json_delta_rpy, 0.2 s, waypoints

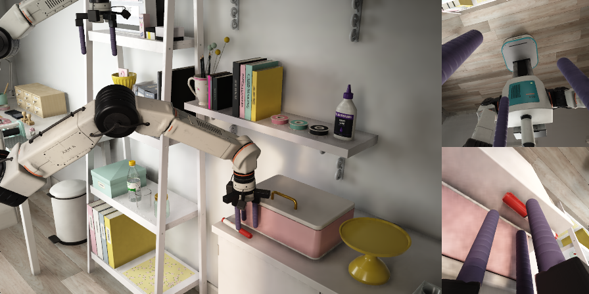R 638 -600 44, 7 -1 -100, -99 10 -7, 46. L 513 -44 536, 0 0 -100, 0 -100 0, 116. Camera -257 -1395 755, 66 67 -36, 71 -70 0

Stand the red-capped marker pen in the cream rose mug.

{"right": {"position": {"x": 0.3, "y": 0.2, "z": -2.7}, "rotation": {"roll": 0.2, "pitch": 0.0, "yaw": 0.0}}, "left": {"position": {"x": -0.3, "y": 0.1, "z": 0.0}, "rotation": {"roll": -0.1, "pitch": -0.1, "yaw": 0.0}}}
